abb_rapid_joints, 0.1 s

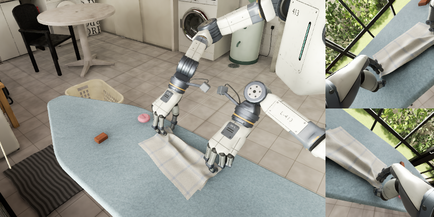R joints 62 24 -84 90 42 -54 40, 485 22 895, -1 0 -100, 83 56 -1, 24, tips 15 27 125, 23 65 125, 7 66 125, -10 40 66, -21 39 60. L joints 12 46 -44 133 3 -102 85, 354 201 904, 2 1 -100, -83 -55 -3, 24, tips 15 -28 125, 24 -66 125, 6 -66 126, -10 -40 65, -21 -39 59. Torso joints 642. Camera 516 680 1440, -2 -82 -57, -100 6 -5
T_ROB_R: MoveAbsJ [61.8,23.8,-83.8,89.6,41.7,-54.5,40.2], vmax, fine, tool0;
T_ROB_R: g_MoveTo 23.5;
T_ROB_R: Set_thumb [15.0,27.3,124.6];
T_ROB_R: Set_index [23.2,65.3,124.9];
T_ROB_R: Set_middle [6.5,66.4,124.9];
T_ROB_R: Set_ring [-9.8,40.2,65.9];
T_ROB_R: Set_little [-21.4,39.0,59.8];
T_ROB_L: MoveAbsJ [12.2,46.1,-44.1,133.5,2.6,-102.2,84.7], vmax, fine, tool0;
T_ROB_L: g_MoveTo 23.7;
T_ROB_L: Set_thumb [15.1,-27.7,124.5];
T_ROB_L: Set_index [23.7,-66.4,125.3];
T_ROB_L: Set_middle [5.9,-66.4,125.7];
T_ROB_L: Set_ring [-9.6,-40.3,64.7];
T_ROB_L: Set_little [-21.4,-39.5,59.1];
Set_torso [642.2];

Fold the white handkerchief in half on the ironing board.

T_ROB_R: MoveAbsJ [61.7,23.6,-83.9,89.2,41.9,-54.5,40.0], vmax, fine, tool0;
T_ROB_R: g_MoveTo 24.0;
T_ROB_R: Set_thumb [15.2,27.3,124.6];
T_ROB_R: Set_index [23.2,64.9,125.4];
T_ROB_R: Set_middle [6.6,67.3,125.7];
T_ROB_R: Set_ring [-9.8,40.2,65.7];
T_ROB_R: Set_little [-21.2,38.9,59.9];
T_ROB_L: MoveAbsJ [13.2,46.0,-43.2,134.3,3.8,-103.7,83.9], vmax, fine, tool0;
T_ROB_L: g_MoveTo 23.8;
T_ROB_L: Set_thumb [15.3,-27.3,124.8];
T_ROB_L: Set_index [23.7,-66.6,125.3];
T_ROB_L: Set_middle [5.9,-66.6,125.7];
T_ROB_L: Set_ring [-9.7,-40.3,65.9];
T_ROB_L: Set_little [-20.8,-39.8,58.4];
